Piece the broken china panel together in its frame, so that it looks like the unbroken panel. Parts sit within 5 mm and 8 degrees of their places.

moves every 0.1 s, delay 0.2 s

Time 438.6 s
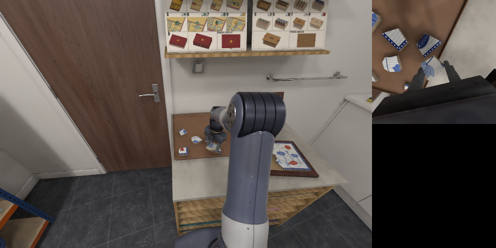C539 R543651379500600500566500425051e539545310

R532499501500518499500
R533499501500518500500
R534499501501518500500
R535499501500519499500
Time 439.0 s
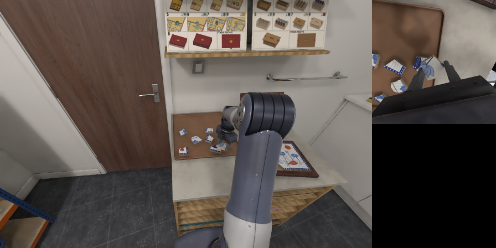C539 R558651380500600499543499410051e546546311

R534500500500518499500
R533500500501518500500
R534500500501518500500
R534501502500518500500
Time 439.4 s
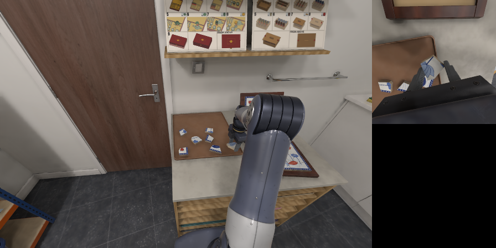C539 R573651380500600500515500401051e552548312

R534501504500518500500
R533501503500518500500
R533501501500519499500
R533502501500518499500
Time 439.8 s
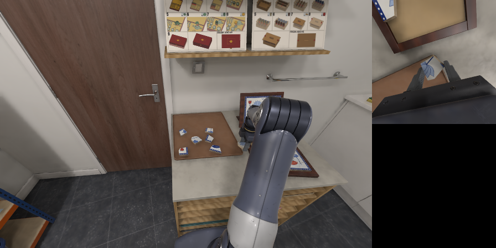C539 R588652382500600500487500401051e559551314

R533502501500518500500
R532502500501518500500
R530501500501516499500
R527501500500511499500
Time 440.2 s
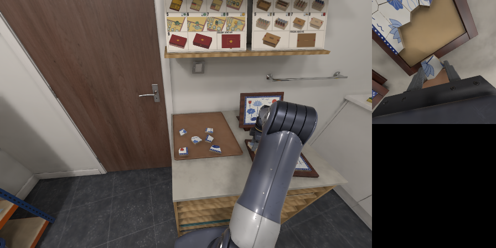C539 R603653383500600500460500408051e567556316

R525503500500507500500
R522504500
R518504500
R515504500
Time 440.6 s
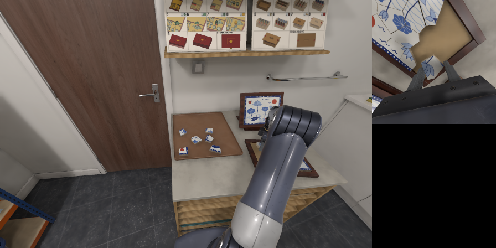C539 R614655383500600500449500414051e573560318

R513505500
R511504501
R508504500
R506504500
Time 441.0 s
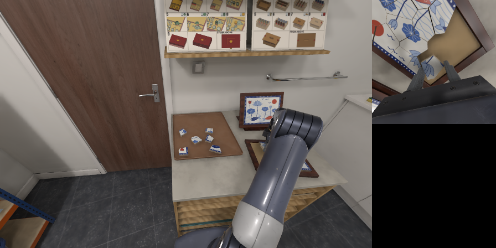C539 R620657383500600500450500414051e576564319

R504503500
R502503500
R500502499
R500500499
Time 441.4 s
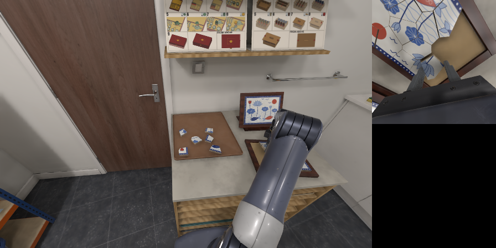C539 R622659384500600500450500414051e578566320

R500499500
hold
hold
hold
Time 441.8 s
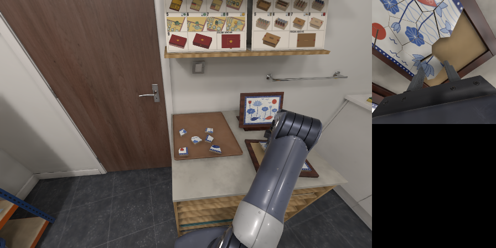C539 R622659384500600500450500414051e578566320

R500499499
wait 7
R498499499
hold
hold
hold
hold
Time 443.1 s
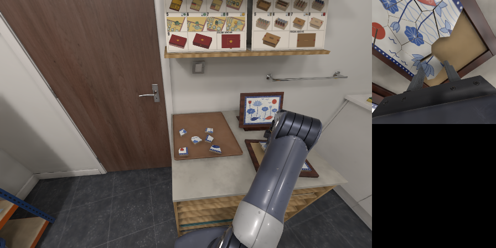C539 R622659384500600500450500414051e578566320

R499500499
R499501500
R499502500
R500503500
R500503500
R501502500
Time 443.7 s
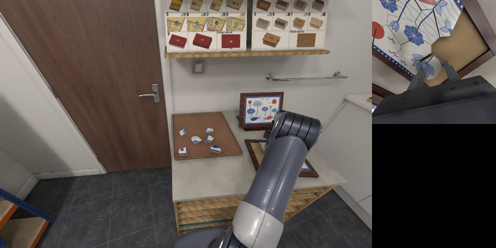C539 R621660384500600500450500414051e578567321

hold
R501500499
R501499499
hold
